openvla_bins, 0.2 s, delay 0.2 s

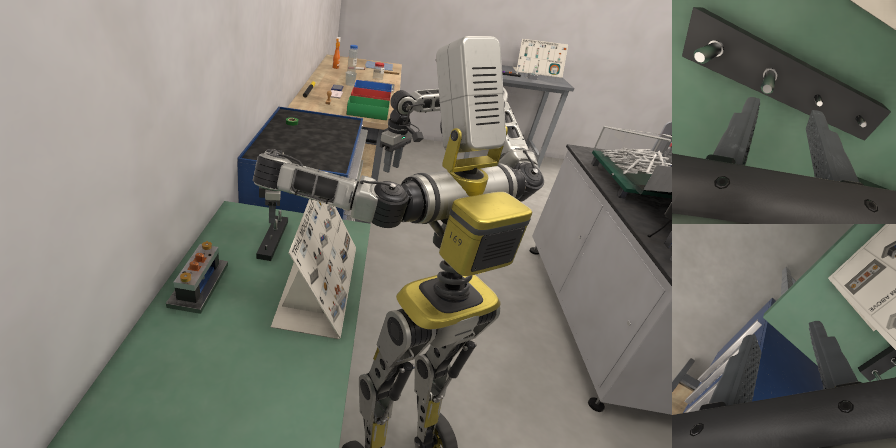R 180 -188 1423, -10 83 55, -64 37 -67, 44. L -218 -29 1496, -11 83 55, 10 56 -82, 42. Base. Camera 910, 9 -83 -55

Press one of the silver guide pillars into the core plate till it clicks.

128 128 128 128 128 128 101 129 127 130 127 128 128 98 128 128 128
